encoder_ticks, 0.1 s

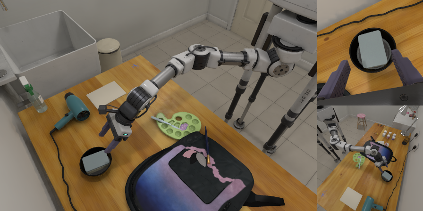R joints 44 94 -86 60 -111 60 -145, 1019 -194 158, 65 -15 -75, -24 -97 -1, 68. Torso joints 529. Camera 1123 250 846, -41 -50 -76, -78 63 0
2553,3119,1070,2735,790,2727,403,68,529

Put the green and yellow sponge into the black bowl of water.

done
